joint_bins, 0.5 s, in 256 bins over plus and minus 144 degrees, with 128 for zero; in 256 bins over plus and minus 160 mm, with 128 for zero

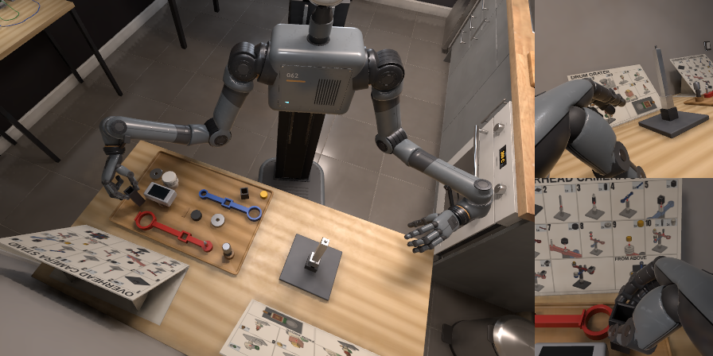R joints 15 18 64 101 41 -96 1, 431 -592 117, 34 51 -79, 83 -56 0, 24, tips 17 25 123, 25 65 124, 6 66 124, -13 40 61. L joints 7 19 39 95 93 -96 -43, 494 353 109, 15 -73 -67, -68 41 -61, 96, tips 17 13 122, 29 -106 123, 6 -107 125, -18 -107 121. Torso joints 648. Base. Camera 842 -93 976, -51 -3 -86, -8 100 1

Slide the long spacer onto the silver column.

129 128 127 129 128 128 129 24 128 128 128 128 128 128 128 128 128 128 129 125 128 128 128 128 128 128 128 255 128 128 128 128 128 128 128 128 128 128 128 128 128 128 128 128
